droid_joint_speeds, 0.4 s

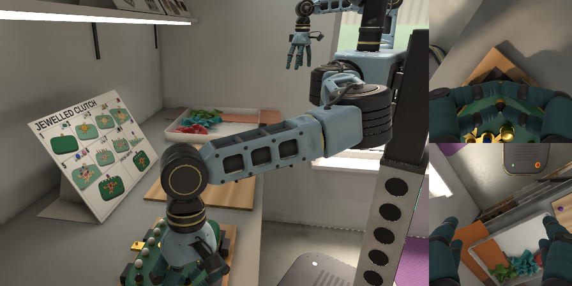R joints -1 140 24 115 -36 84 123, 365 -247 327, 0 0 -100, 0 100 0, 112, tips 19 -66 131, 19 66 131, -19 66 131, -19 -66 131. L joints 87 124 -100 74 -89 80 19, 94 733 63, -7 2 -100, 37 93 0, 0, tips 19 6 108, 19 -7 108, -19 -11 109, -19 11 109. Torso joints 630. Base. Camera -167 1001 476, 58 -73 -36, -78 -62 0

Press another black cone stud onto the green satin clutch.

[0.00, 0.00, 0.00, 0.00, 0.00, 0.00, 0.00, 0.00, 0.000, 0.000, 0.000, 0.000, 0.000, 0.000, 0.000, 0.000, 0.000, 0.000, 0.000, 0.000, 0.01, -0.03, -0.05, -0.02, 0.01, -0.04, 0.00, 1.00, 0.000, 0.000, 0.000, 0.000, 0.000, 0.000, 0.000, 0.000, 0.000, 0.000, 0.000, 0.000, 0.000, 0.000, 0.000, 0.000]
